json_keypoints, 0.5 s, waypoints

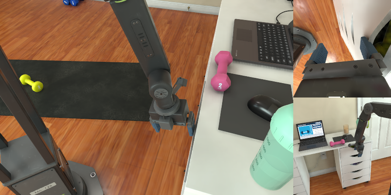R 446 -228 50, 25 -9 -96, 67 -70 24, 93. Camera 192 -555 596, 31 63 -72, 89 -46 -2
{"arm": {"points": [416.5, -216.6, 165.9, 408.1, -188.0, 36.7, 484.0, -267.3, 63.6]}}

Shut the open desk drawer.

{"arm": {"points": [417.1, -219.0, 165.3, 408.9, -191.6, 35.6, 485.8, -270.6, 64.1]}}
